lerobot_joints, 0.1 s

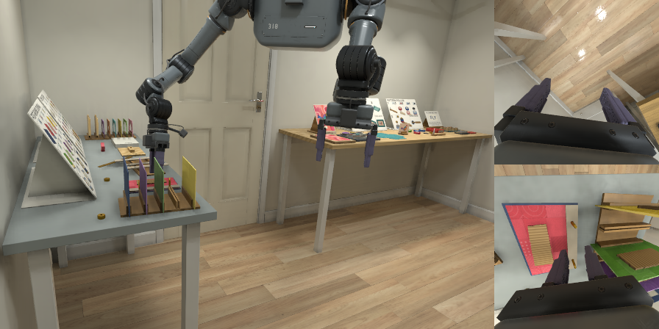R joints -3 42 -14 91 -52 -39 111, 409 -359 69, 26 10 -96, 57 79 24, 32. L joints 26 -4 8 80 -27 -107 20, 565 234 227, 0 0 -100, 0 100 0, 94. Torso joints 698. Base. Camera 1318 238 397, -92 -28 -27, -31 95 6
{"right_j1.pos": -3.3, "right_j2.pos": 42.1, "right_j3.pos": -14.5, "right_j4.pos": 90.6, "right_j5.pos": -51.6, "right_j6.pos": -39.4, "right_j7.pos": 110.6, "right_grip.pos": 34, "left_j1.pos": 25.8, "left_j2.pos": -4.3, "left_j3.pos": 8.4, "left_j4.pos": 79.9, "left_j5.pos": -26.6, "left_j6.pos": -106.8, "left_j7.pos": 19.8, "left_grip.pos": 100, "t1.pos": 698.0, "forward.pos": 0.0, "left.pos": 0.0, "turn_left.pos": 0.0}

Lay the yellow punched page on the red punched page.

{"right_j1.pos": -9.4, "right_j2.pos": 46.1, "right_j3.pos": -15.9, "right_j4.pos": 96.1, "right_j5.pos": -40.1, "right_j6.pos": -34.3, "right_j7.pos": 101.4, "right_grip.pos": 34, "left_j1.pos": 25.9, "left_j2.pos": -4.3, "left_j3.pos": 8.4, "left_j4.pos": 80.0, "left_j5.pos": -26.6, "left_j6.pos": -106.9, "left_j7.pos": 19.8, "left_grip.pos": 100, "t1.pos": 697.6, "forward.pos": 0.0, "left.pos": 0.1, "turn_left.pos": 0.0}
